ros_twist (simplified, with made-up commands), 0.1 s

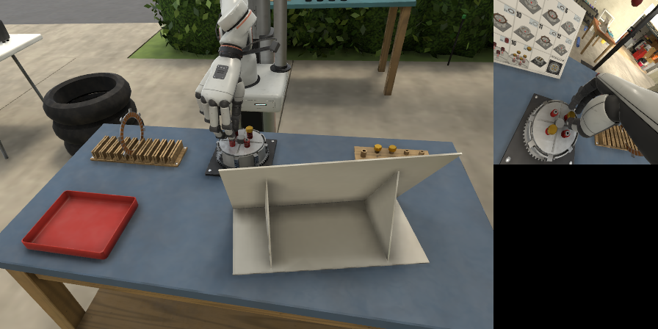R 548 86 117, -1 1 -100, 97 -25 -1, 19, tips 22 46 177, 34 87 178, 9 87 178, -14 57 94, -30 55 85. Base. Camera 1304 316 636, -75 -19 -64, -19 98 -7

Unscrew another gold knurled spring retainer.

twist: {linear: {x: 0.005, y: 0.003, z: 0.003}, angular: {x: -0.01, y: -0.04, z: -1.27}}
gripper: {position: 0.019}
thumb: {thumb_x: 0.000, thumb_y: 0.000, thumb_z: 0.000}
index: {index_x: 0.000, index_y: 0.000, index_z: 0.000}
middle: {middle_x: 0.000, middle_y: 0.000, middle_z: 0.000}
ring: {ring_x: 0.000, ring_y: 0.000, ring_z: 0.000}
little: {little_x: 0.000, little_y: 0.000, little_z: 0.000}
cmd_vel: {linear: {x: 0.000, y: 0.000}, angular: {z: 0.00}}
